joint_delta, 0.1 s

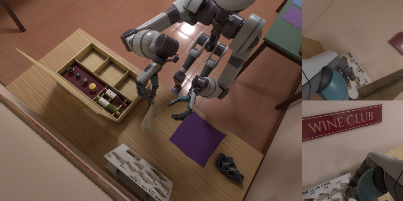R joints 100 22 -43 103 37 -103 99, 814 -10 1354, 37 52 -77, 81 -58 0, 0, tips 21 50 153, 30 64 155, 6 61 152. L joints 35 9 -18 134 -16 -66 106, 704 93 1134, 80 -58 -18, -59 -81 0, 50, tips 21 -23 153, 30 -93 155, 6 -94 154. Torso joints 480. Base. Camera 1156 166 2197, -36 -18 -91, -59 80 8

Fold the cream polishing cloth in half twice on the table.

R500500500500500500501500t505537482i499472487m501492495 L500500500500500500500501t500500500i500501499m500500500 B500500500
